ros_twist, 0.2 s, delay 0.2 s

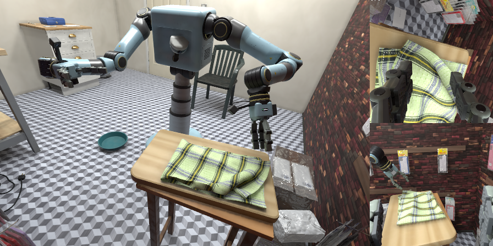R 654 20 981, 0 100 9, 100 0 -1, 104. L 475 578 818, 42 39 -82, 74 37 56, 47. Camera 996 544 1174, -75 -38 -54, -49 87 7

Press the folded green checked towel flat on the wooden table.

right_twist: {linear: {x: 0.000, y: 0.001, z: 0.000}, angular: {x: 0.00, y: 0.00, z: 0.00}}
right_gripper: {position: 0.104}
left_twist: {linear: {x: 0.086, y: -0.011, z: 0.036}, angular: {x: -0.06, y: 0.02, z: -0.16}}
left_gripper: {position: 0.064}
